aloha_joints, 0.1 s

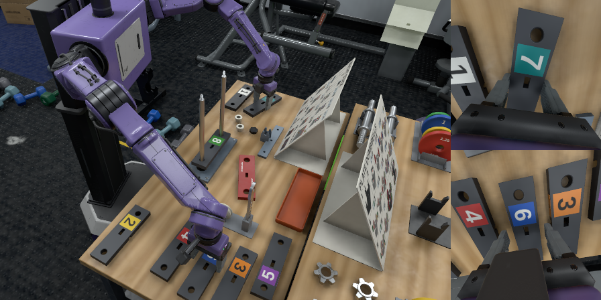R joints 114 40 4 56 -5 -65 -79, 549 -553 785, 0 0 -100, 96 -28 0, 70. L joints 105 26 38 72 -41 -64 -76, 595 245 756, 0 1 -100, 84 -54 0, 58. Torso joints 685. Base. Camera 655 -990 1631, -12 71 -69, 98 21 5
[1.831, 0.459, 0.670, 1.258, -0.719, -1.110, -1.335, 0.62, 1.983, 0.698, 0.067, 0.978, -0.090, -1.131, -1.379, 0.74, 0.685, 0.000, 0.000, 0.000]

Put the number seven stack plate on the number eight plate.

[1.884, 0.475, 0.670, 1.296, -0.701, -1.141, -1.318, 0.51, 1.992, 0.702, 0.062, 0.990, -0.094, -1.125, -1.381, 0.74, 0.686, 0.000, 0.000, 0.000]
